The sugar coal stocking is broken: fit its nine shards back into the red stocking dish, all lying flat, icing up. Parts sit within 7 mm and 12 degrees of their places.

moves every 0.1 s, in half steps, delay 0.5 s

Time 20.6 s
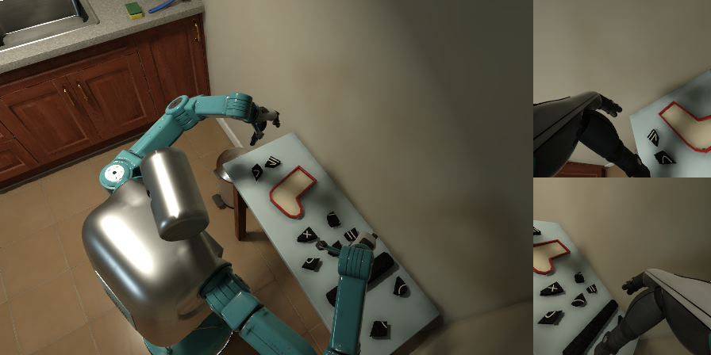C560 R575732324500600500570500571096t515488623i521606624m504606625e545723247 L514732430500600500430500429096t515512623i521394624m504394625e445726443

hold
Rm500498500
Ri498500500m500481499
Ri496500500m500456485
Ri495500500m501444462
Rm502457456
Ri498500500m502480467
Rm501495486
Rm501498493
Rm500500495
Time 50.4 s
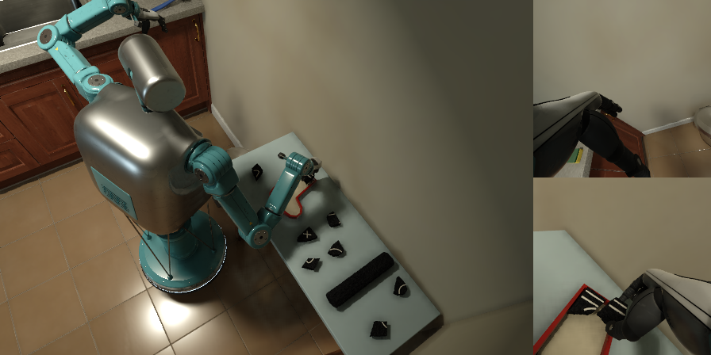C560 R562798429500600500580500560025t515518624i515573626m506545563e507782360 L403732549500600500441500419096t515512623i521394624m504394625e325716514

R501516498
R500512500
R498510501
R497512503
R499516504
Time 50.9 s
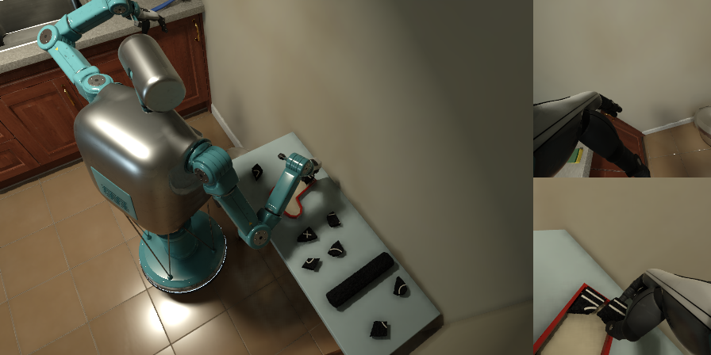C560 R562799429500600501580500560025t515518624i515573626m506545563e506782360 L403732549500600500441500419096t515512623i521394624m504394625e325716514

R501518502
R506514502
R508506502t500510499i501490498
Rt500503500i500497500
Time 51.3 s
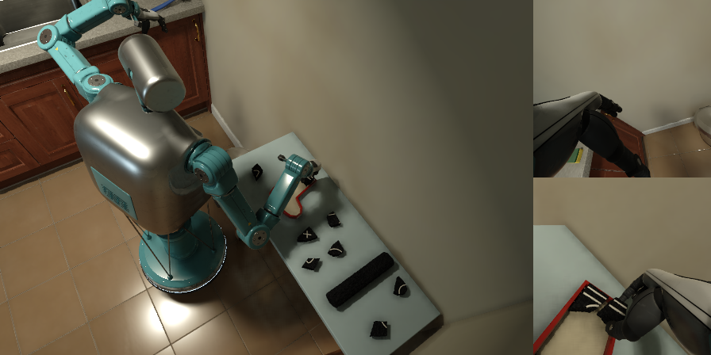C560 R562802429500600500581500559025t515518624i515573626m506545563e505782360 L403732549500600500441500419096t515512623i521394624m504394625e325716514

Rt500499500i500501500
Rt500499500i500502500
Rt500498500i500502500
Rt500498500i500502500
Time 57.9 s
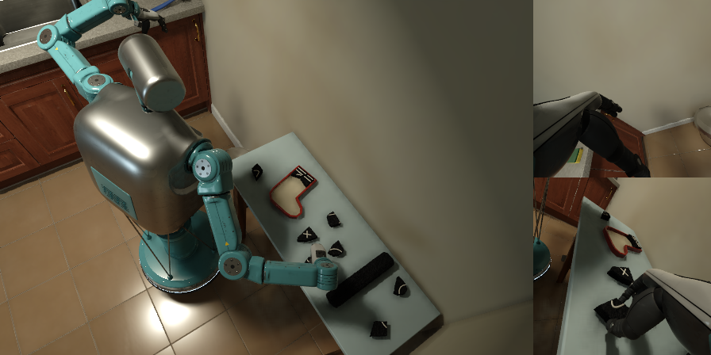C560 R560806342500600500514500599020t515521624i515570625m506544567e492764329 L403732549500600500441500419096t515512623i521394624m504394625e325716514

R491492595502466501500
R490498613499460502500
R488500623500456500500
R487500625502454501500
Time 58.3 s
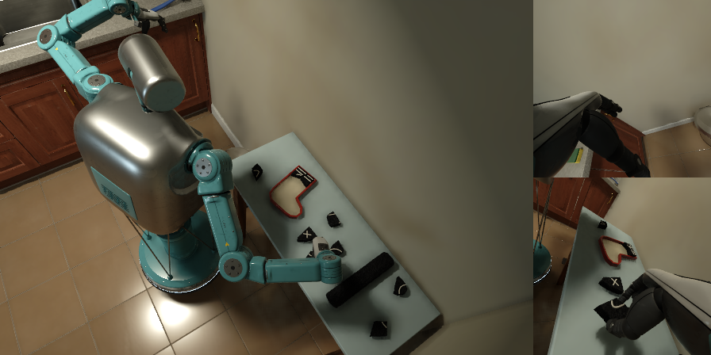C560 R560794345500600499510501599020t515521624i515570625m506544564e493759326 L403732549500600500441500419096t515512623i521394624m504394625e325716514

R489500625502454501500
R489500625502454501500
R489498625502454501500
R489498627502454501500e588462550
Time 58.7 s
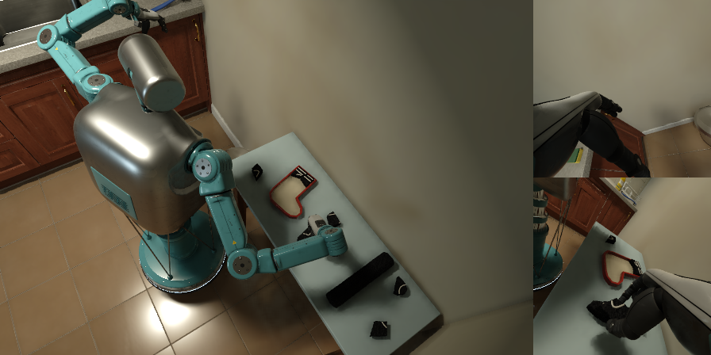C560 R558792366500600499484501599021t515521624i515570625m506545563e498759327 L403732549500600500441500419096t515512623i521394624m504394625e325716514

R491504620502458501500e581466559
R492512606502462501500e569478568
R495518581502470499500e547494562
R498524555504480499500e525508546
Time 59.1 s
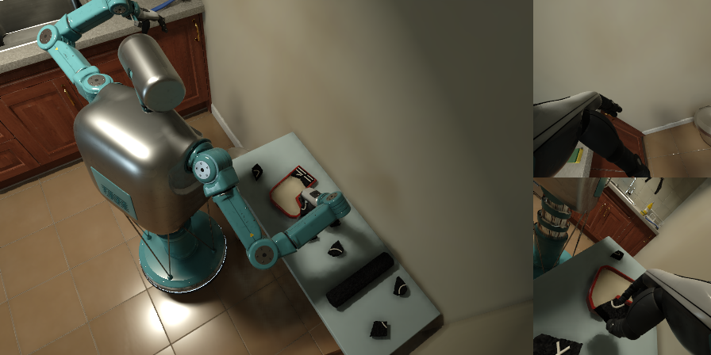C560 R556792393500600499451501587021t515521624i515570625m506545563e512757334 L403732549500600500441500419096t515512623i521394624m504394625e325716514

R498526532504490499500
R500518515
R501510502500500500500
hold
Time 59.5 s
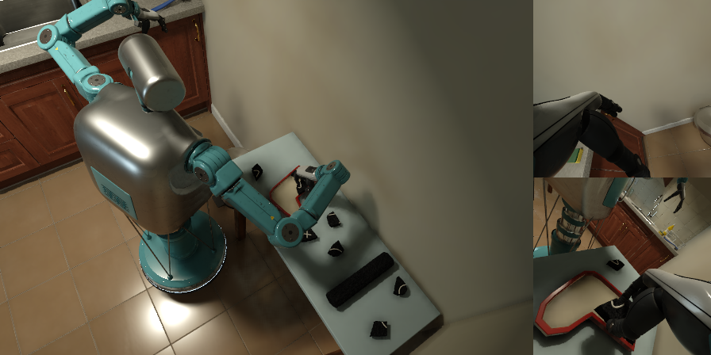C560 R553794417499600499428501569021t515521624i515570625m506545563e529750347 L403732549500600500441500419096t515512623i521394624m504394625e325716514

R500502500
hold
hold
hold
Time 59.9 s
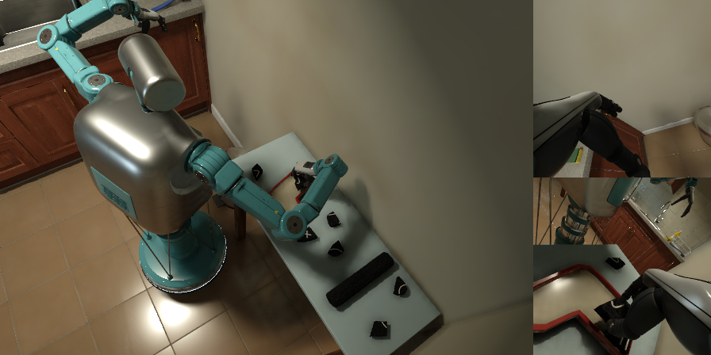C560 R553798422500600500423500564021t515521624i515570625m506545563e533752354 L403732549500600500441500419096t515512623i521394624m504394625e325716514

R500506500
R498514499
R498522499
R500524500
R502524501
R504520499
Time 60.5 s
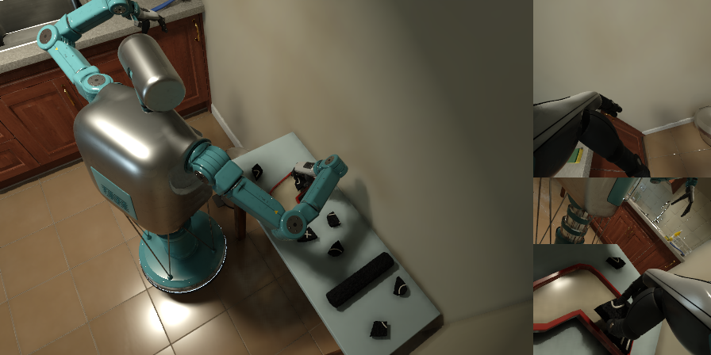C560 R553799422500600500423500564021t515521624i515570625m506545563e532752354 L403732549500600500441500419096t515512623i521394624m504394625e325716514

R506512500
R510504501t500510498i501490498
R508500502t500503500i500497500
Rt500499500i500501500
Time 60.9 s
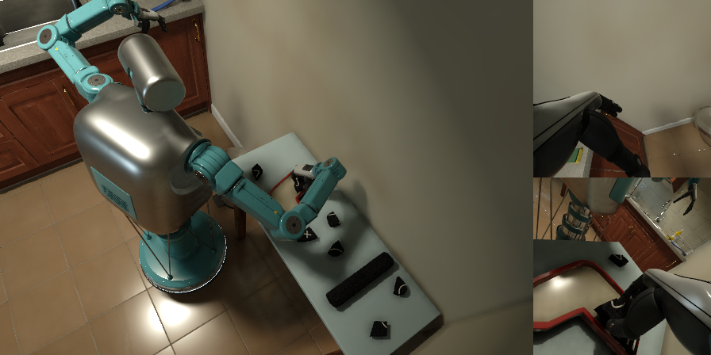C560 R553803422500600500423500564021t515521624i515570625m506545563e532754354 L403732549500600500441500419096t515512623i521394624m504394625e325716514

Ri500501500
Rt500498500i500502500
Rt500498500i500502500
Rt500494500i500507500m500500502
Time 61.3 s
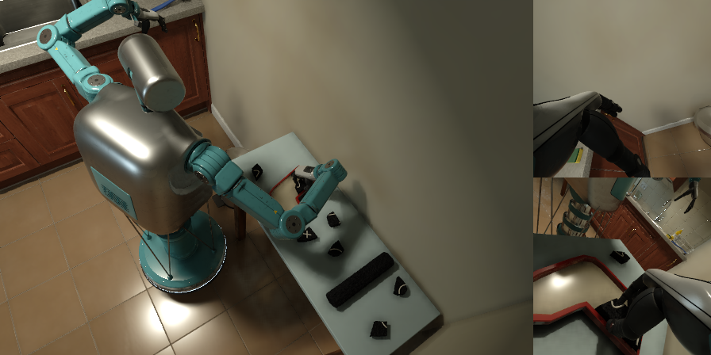C560 R555806422500600500423500564021t515521624i515570625m506545563e532755355 L403732549500600500441500419096t515512623i521394624m504394625e325716514

Rt500494500i500508500m500499506
Rt500496500
Rm500500506
Rm500500506
hold
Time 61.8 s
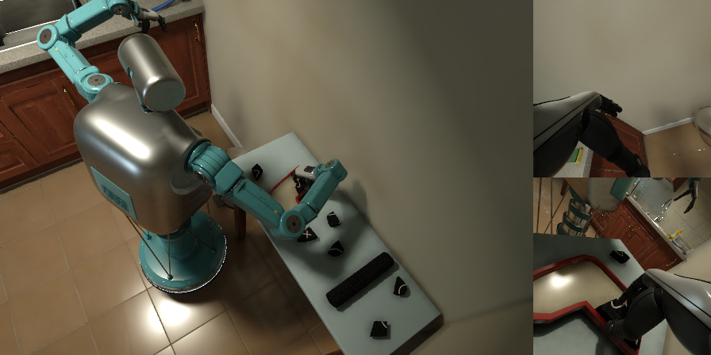C560 R555806423500600500423500564025t515519624i515573626m506545563e532755356 L403732549500600500441500419096t515512623i521394624m504394625e325716514

hold
hold
R500484500m500500501
R502464499501502498500t500497500i500502500
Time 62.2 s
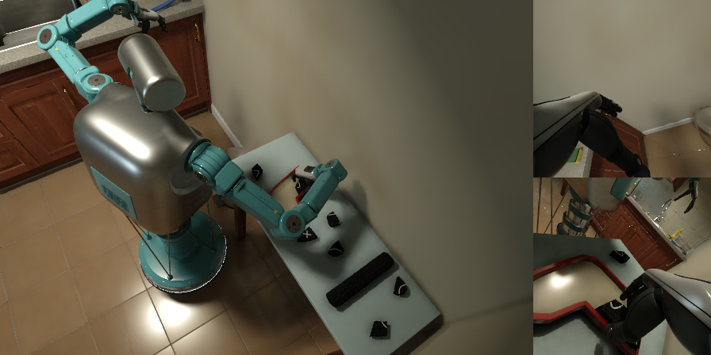C560 R555806422500600500423500564033t515514624i515580626m506544569e532755356 L403732549500600500441500419096t515512623i521394624m504394625e325716514

R509448488502506499500t500492500i500507500
R517444474505514497500
R532456451508528494500
R545474431509540490500
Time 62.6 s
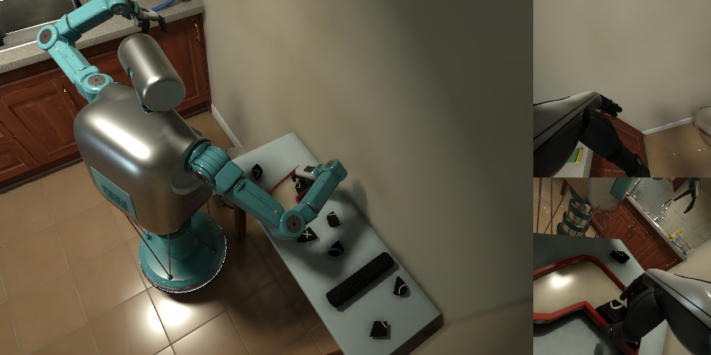C560 R555806422500600500423500564033t515513624i515580626m506544573e532755356 L403732549500600500441500419096t515512623i521394624m504394625e325716514

R559488412510550486500
R571496397511558482500
R576500386508564479500
R577502384506566479500
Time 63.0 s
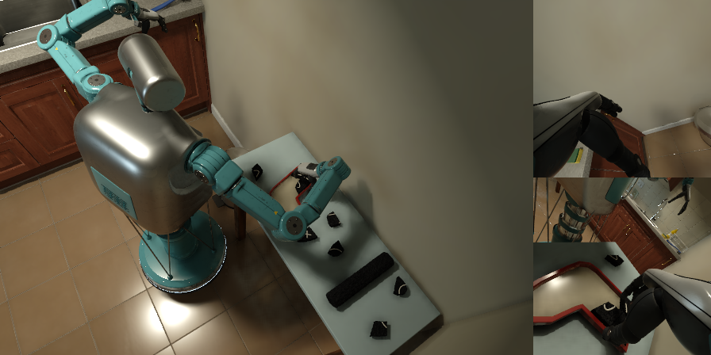C560 R557796420501600502427500568042t515508624i515586626m506544574e532750351 L403732549500600500441500419096t515512623i521394624m504394625e325716514

R578504388504566478500
R577504390500566477500
R572504399497562479500
R563504411497554481500
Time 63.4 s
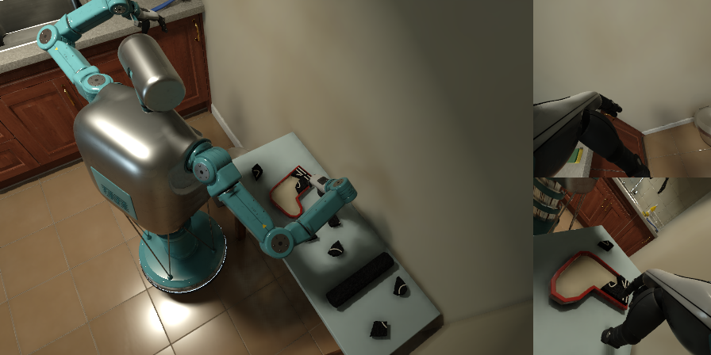C560 R569792402513599507455499589044t515506624i515587626m506544574e520753339 L403732549500600500441500419096t515512623i521394624m504394625e325716514

R546502436496540484500
R531502461496526491500
R517502482497514495500
hold
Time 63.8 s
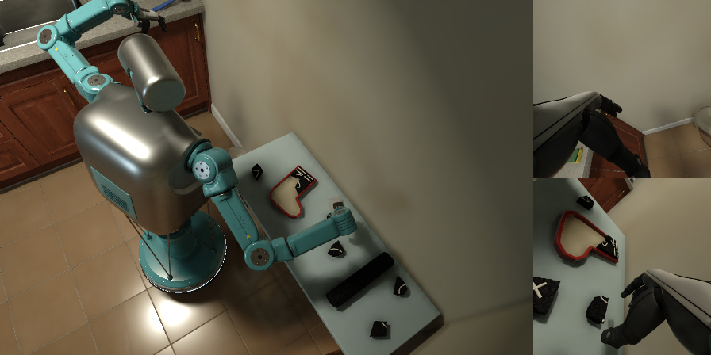C560 R586792378530595500501500600044t515506624i515587626m506544574e509759334 L403732549500600500441500419096t515512623i521394624m504394625e325716514

hold
hold
B499498500
B494493500
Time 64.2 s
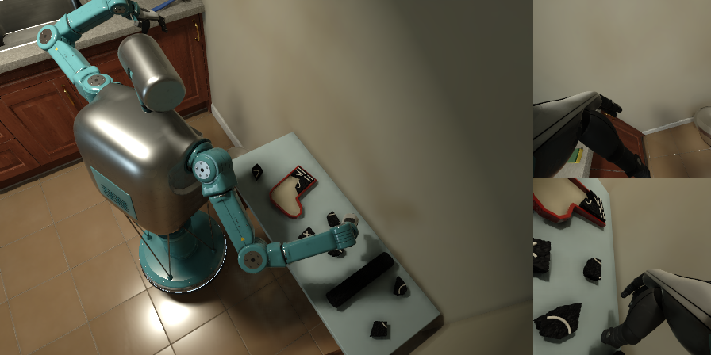C560 R596792363538592488531500595044t515506624i515587626m506544574e506761333 L403732549500600500441500419096t515512623i521394624m504394625e325716514

B487486500
B479477500
B472469500
R501502496 B467463501
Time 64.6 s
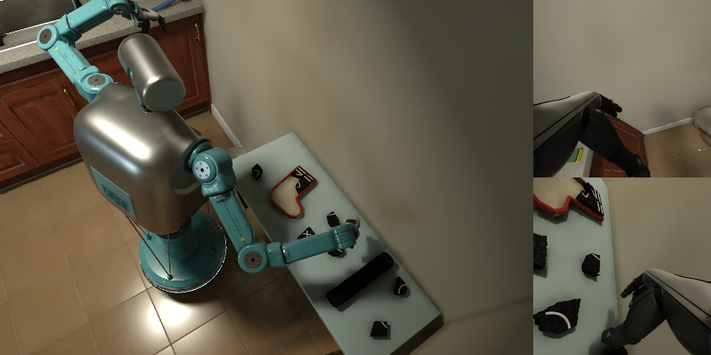C560 R597792362538591486533500594044t515506624i515587626m506544574e506761333 L403732549500600500441500419096t515512623i521394624m504394625e325716514

B463459501
B460455500
B458453500
B457452501
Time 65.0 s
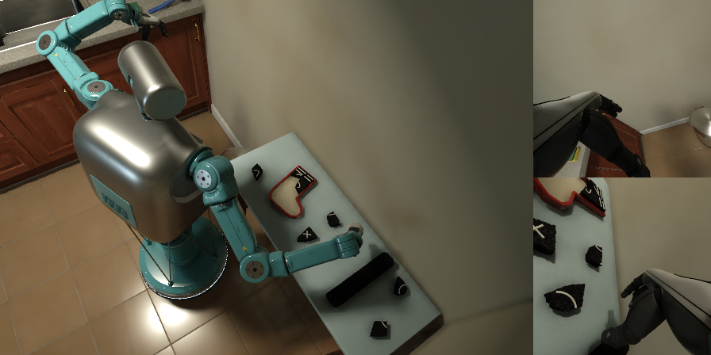C560 R599792352538591486533500594044t515506624i515587626m506544574e507761325 L405733539500600500441500419096t515512623i521394624m504394625e327716506

B458453501
B461456500
B464461500
B469466500
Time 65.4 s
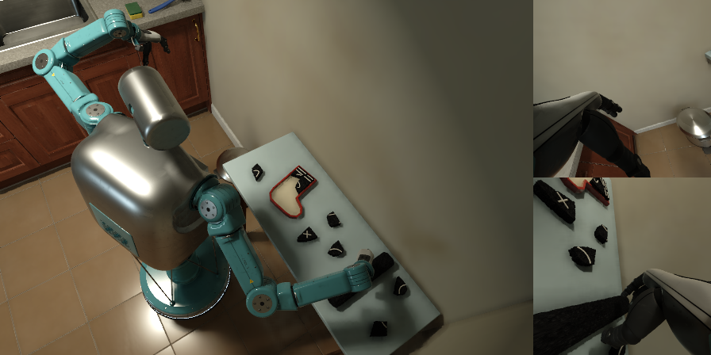C560 R605792327538591486533500594044t515506624i515587626m506544574e512761302 L410732514500600500441500419096t515512623i521394624m504394625e332716482

B475472500
B482479500
B489488500
B496496500
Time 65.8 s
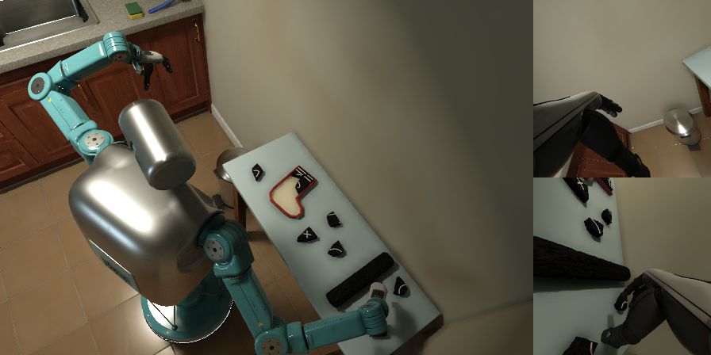C560 R611793300538591487533500594044t515506624i515587626m506544574e518761274 L416732487500600500441500419096t515512623i521394624m504394625e337716455

hold
hold
hold
hold
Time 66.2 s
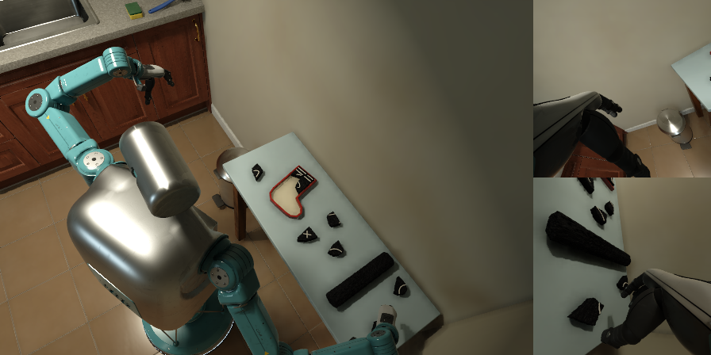C560 R614793285538591487533500594044t515506624i515587626m506544574e522761257 L419732472500600500441500419096t515512623i521394624m504394625e341716438

hold
hold
R500516500
R501532498
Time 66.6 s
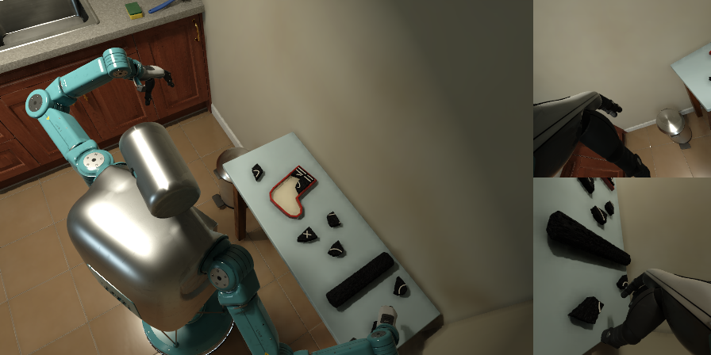C560 R614792285538591486533500594044t515506624i515587626m506544574e522761256 L419732472500600500441500419096t515512623i521394624m504394625e341716436

R501538498
R502534499
R500524500
R500514500
R500506500
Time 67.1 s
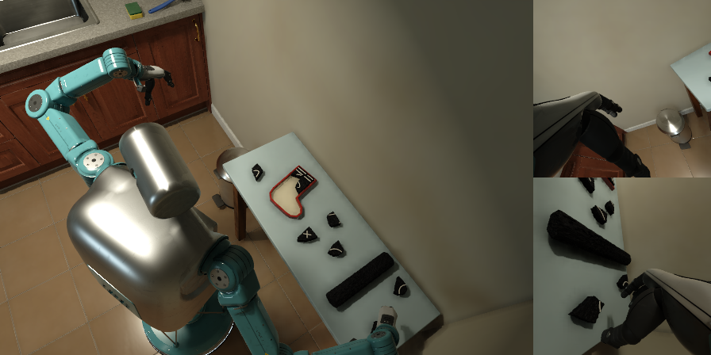C560 R614793285538591486533500594044t515506624i515587626m506544574e522762256 L419732472500600500441500419096t515512623i521394624m504394625e341716436

hold
hold
hold
R499508504
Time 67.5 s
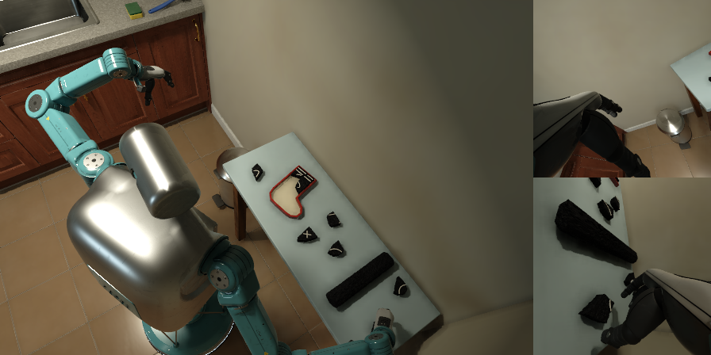C560 R614801285538591486533500594044t515506624i515587626m506544574e521764257 L419732472500600500441500419096t515512623i521394624m504394625e341716436

R498518508
R498524508
R499526504500502500500t500504500i500499500
R499524502i500497500
R499520502
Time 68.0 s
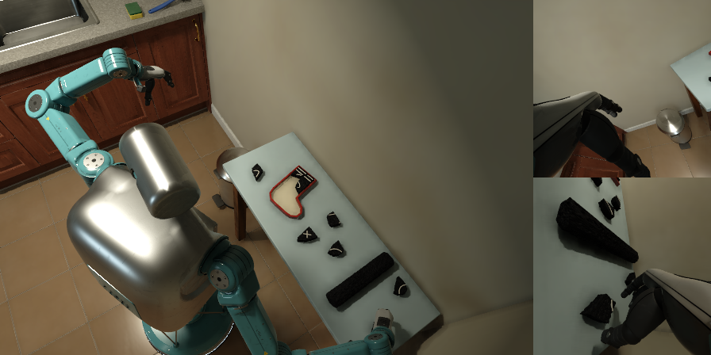C560 R614801285538591486533500594044t515506624i515587626m506544574e521764258 L419732472500600500441500419096t515512623i521394624m504394625e341716436

Ri501500500
R500504500t501506500i501496500m500500499
Rt500501500i500500499m499500500
Rt501505500i500496500m500500499
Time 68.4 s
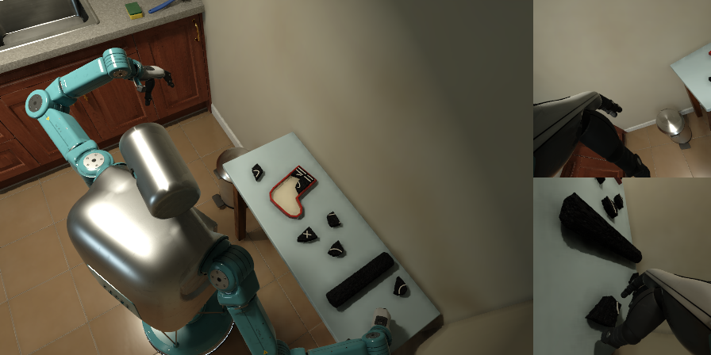C560 R614806286538591486533500594044t515506624i515587626m506544574e521766259 L419732472500600500441500419096t515512623i521394624m504394625e341716436

Rt500501500i499499500m500500501
Rt500504500i500495500
Rt500503500i500495500
Rt500504500i500495500
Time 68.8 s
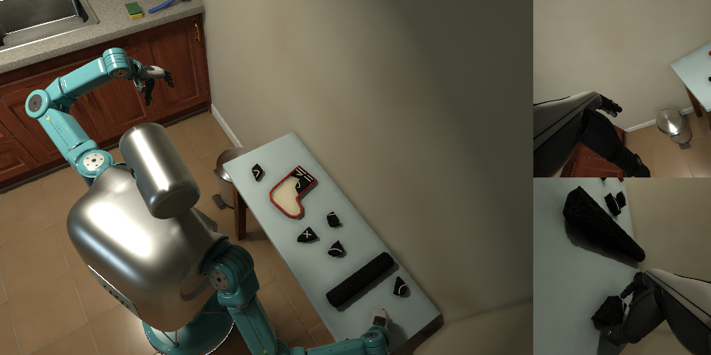C560 R614809286538591486534500594037t515512624i516584626m506544574e520767259 L419732472500600500441500419096t515512623i521394624m504394625e341716436

Rt500504500i500495500
Rt500501500i500498500
Rt501506499i501493499m500500498
Rt501511498i501488498m500500497
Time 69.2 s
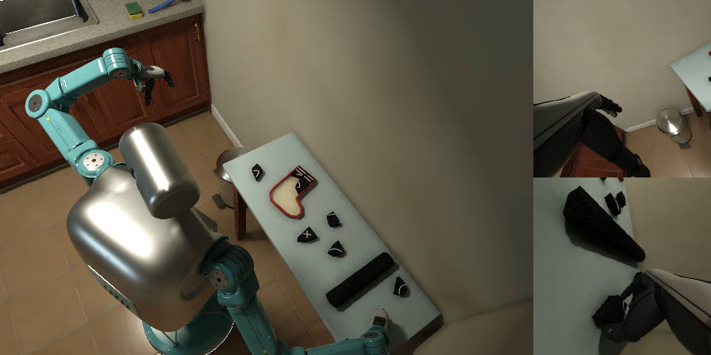C560 R614809286538591486534500594032t515514624i515580625m506544574e520767259 L419732472500600500441500419096t515512623i521394624m504394625e341716436

Rt501513498i501487498
Rt500514498i501486498m500500497
Rm500500497
Rm500500497
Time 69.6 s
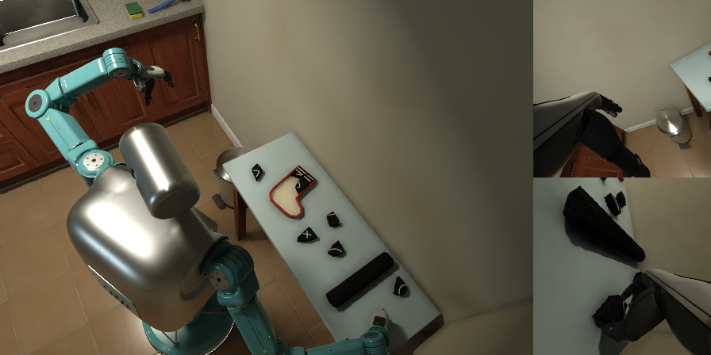C560 R614809286538591486534500594030t515516624i515578626m506544575e520767259 L419732472500600500441500419096t515512623i521394624m504394625e341716436

Rm500500497
hold
R500492500m500500497
R500480500
R500464500m500500497
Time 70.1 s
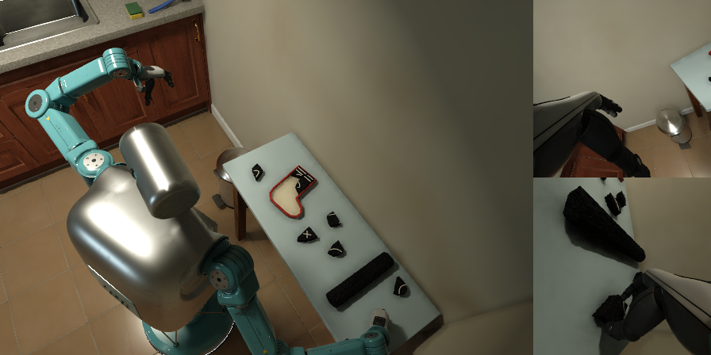C560 R614809286538591486534500594027t515517624i515576625m506544570e520767259 L419732472500600500441500419096t515512623i521394624m504394625e341716436

R500446500
R496440507m500501498
R491444518
R481460540500502500500
R466480565500504500500
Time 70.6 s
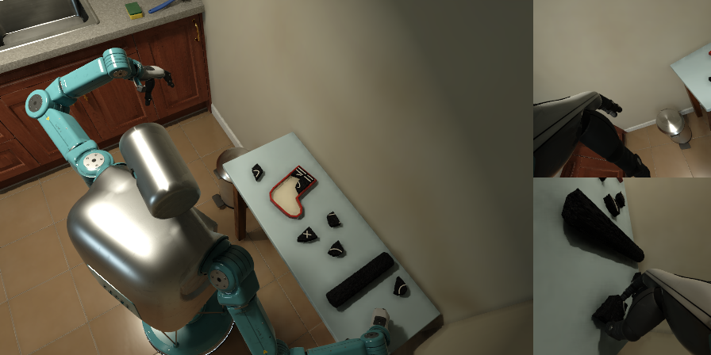C560 R614807286538591486534500594027t515517624i515576625m506544566e520766259 L419732472500600500441500419096t515512623i521394624m504394625e341716436

R453494589500506500500
R444498607500508500500
R440498616502508501500
R437500618502506501500
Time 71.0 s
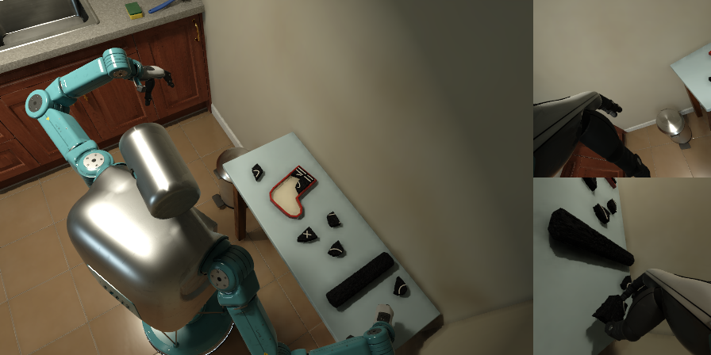C560 R613795288538591486534500594028t515517624i515576625m506545564e521763257 L419732472500600500441500419096t515512623i521394624m504394625e341716436

R439500618502506501500
R439500618502508501500e524528548
R439498618502508501500e532530558
R439498618500506500500e536530568
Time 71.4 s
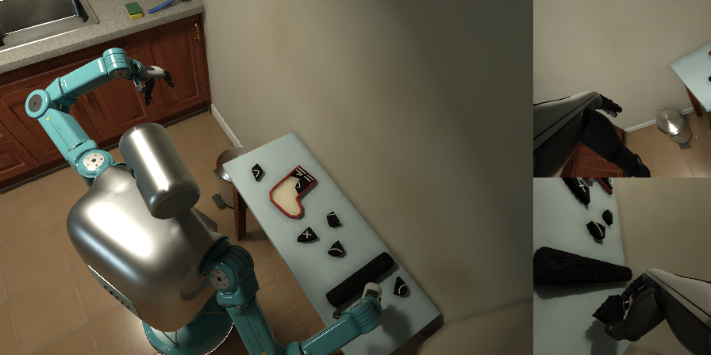C560 R604792306538591484538501593028t515517624i515576625m506545564e519766258 L419732472500600500441500419096t515512623i521394624m504394625e341716436

R439500618500506500500
R437500618502508501500
R437500618502508501500
R437500618499506502500
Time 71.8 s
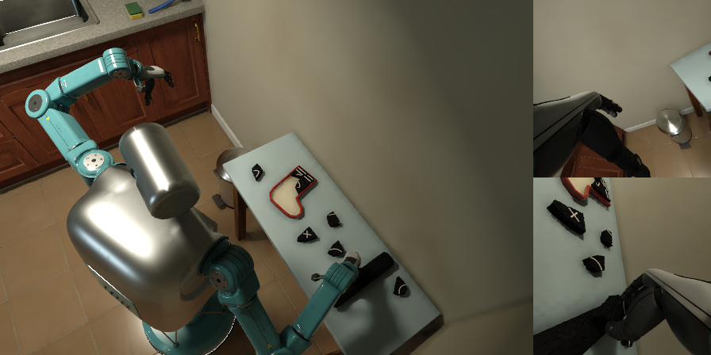C560 R591793331537591482543500590028t515517624i515576625m506545564e522771265 L419732472500600500441500419096t515512623i521394624m504394625e341716436

R437502618499506502500
R437500620502506501500
R437500620502506501500
R439500618500506500500
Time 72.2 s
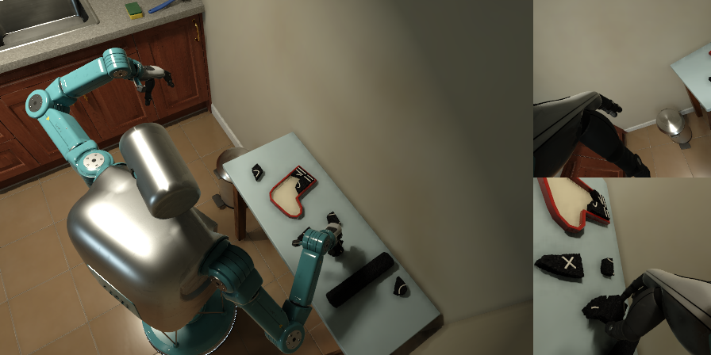C560 R578792356536591480548500588028t515518624i515576625m506545564e530777282 L419732472500600500441500419096t515512623i521394624m504394625e341716436

R439500618500506500500
R437500618502506501500
R441504611502506501500
R448510600500506500500
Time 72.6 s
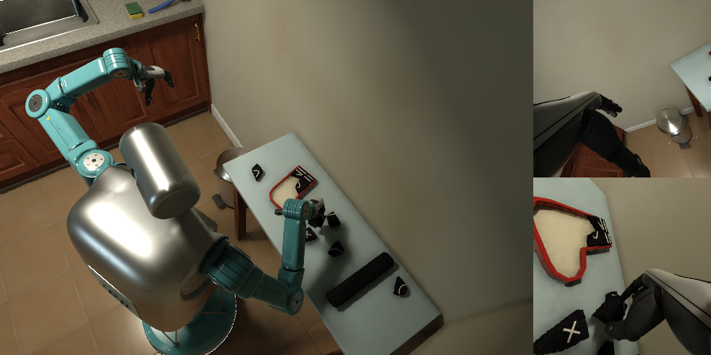C560 R565792382534591478553500585028t515518624i515576625m506545564e531783309 L419732472500600500441500419096t515512623i521394624m504394625e341716436

R458520578500504500500
R472530550502502501500
R487530525
R495520509
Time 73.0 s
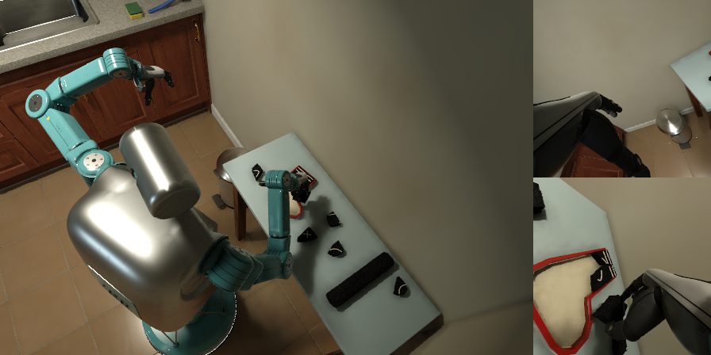C560 R552792407533591476558501582028t515518624i515576625m506545564e524782335 L419732472500600500441500419096t515512623i521394624m504394625e341716436

R499512502
hold
hold
hold
